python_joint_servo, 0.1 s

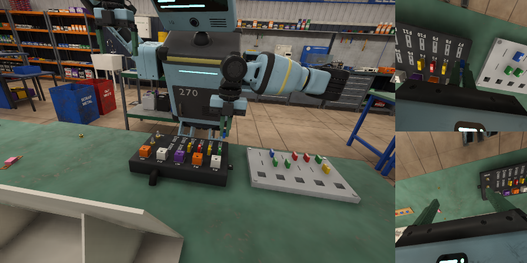R joints 19 136 43 115 -38 91 -132, 350 -253 335, 0 0 -100, 0 100 0, 110. L joints 120 39 -84 119 -85 96 -99, 423 142 108, 0 1 -100, 0 100 1, 8. Torso joints 388. Base. Camera 969 126 371, -89 -12 -44, -17 98 6
right.servo_j([0.335, 2.379, 0.746, 2.012, -0.656, 1.580, -2.310])
right.gripper.move(0.110)
left.servo_j([2.100, 0.677, -1.459, 2.081, -1.479, 1.682, -1.732])
left.gripper.move(0.008)
torso.move(0.388)
base.move(0.000, 0.000, 0.000)

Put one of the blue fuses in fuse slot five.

right.servo_j([0.340, 2.378, 0.749, 2.007, -0.652, 1.586, -2.312])
left.servo_j([2.113, 0.545, -1.469, 1.987, -1.486, 1.673, -1.694])
left.gripper.move(0.000)
torso.move(0.385)
